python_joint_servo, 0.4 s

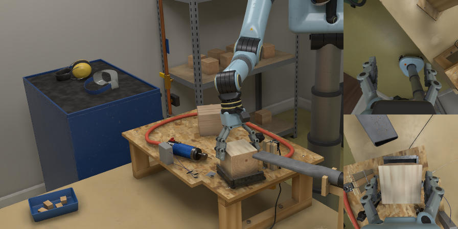R joints 40 9 55 16 -84 142, 627 -291 80, 21 14 -97, 55 -84 -1, 104. L joints 49 0 54 0 -102 0, 614 241 146, 0 0 -100, 0 -100 0, 104. Torso joints 680. Camera 1977 -126 808, -89 -24 -39, -23 97 -8
right.servo_j([0.701, 0.151, 0.956, 0.280, -1.465, 2.476])
right.gripper.move(0.104)
left.servo_j([0.848, -0.001, 0.936, -0.001, -1.783, 0.000])
left.gripper.move(0.104)
torso.move(0.680)

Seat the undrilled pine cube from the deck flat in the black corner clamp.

right.servo_j([0.695, 0.149, 1.011, 0.271, -1.507, 2.490])
